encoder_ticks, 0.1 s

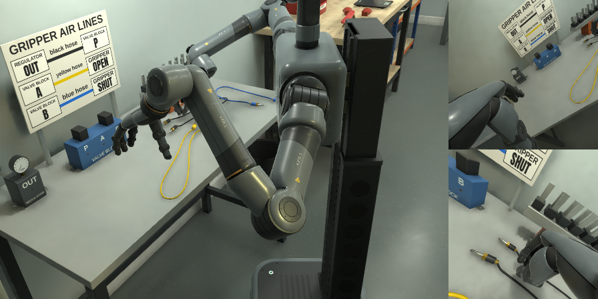R joints 17 98 -33 118 -127 53 -99, 486 -364 898, 5 9 -100, 85 -52 0, 5, tips 17 38 122, 25 59 124, 6 59 123, -13 42 61. L joints 14 62 21 136 80 -99 18, 457 299 1138, 0 1 -100, -91 42 0, 96, tips 17 13 122, 29 -106 123, 6 -107 125, -18 -107 121. Torso joints 655. Base. Camera 189 1179 1687, 8 -84 -53, -100 -5 -6
2239,3168,1674,3390,601,2653,921,5,17,38,122,25,59,124,6,59,123,-13,42,61,2210,2753,2283,3591,2954,920,2254,96,17,13,122,29,-106,123,6,-107,125,-18,-107,121,655,0,0,2048

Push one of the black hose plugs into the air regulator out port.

2261,3140,1674,3386,608,2663,874,25,17,26,123,25,67,124,6,68,124,-13,40,67,2210,2753,2284,3591,2954,920,2254,96,17,13,122,29,-106,123,6,-107,125,-18,-107,121,655,0,0,2048
